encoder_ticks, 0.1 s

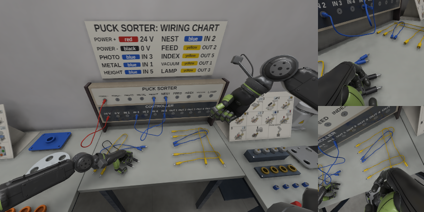R joints 121 89 -95 116 119 -90 106, 351 -298 330, -4 87 -49, 37 -44 -82, 14, tips 17 27 106, 17 67 108, 7 43 74, -10 40 66, -21 40 59. L joints 64 43 -96 97 97 -24 6, 428 37 6, -31 -43 -85, -76 65 -5, 14, tips 17 -27 106, 17 -68 108, 6 -43 74, -10 -40 66, -21 -39 60. Torso joints 469. Base. Head -17 36. Camera 106 -27 604, 77 -24 -59, -29 -96 0
3425,3066,969,3366,3400,1023,3253,14,17,27,106,17,67,108,7,43,74,-10,40,66,-21,40,59,2777,2539,958,3149,3152,1776,2118,14,17,-27,106,17,-68,108,6,-43,74,-10,-40,66,-21,-39,60,469,0,0,2048,1854,2457

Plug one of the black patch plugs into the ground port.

3425,3066,969,3366,3400,1023,3253,14,17,26,106,17,67,108,7,44,73,-10,40,65,-21,40,59,2775,2535,952,3144,3147,1771,2125,14,17,-27,106,17,-67,108,6,-43,74,-10,-40,66,-21,-39,59,469,0,0,2048,1855,2457
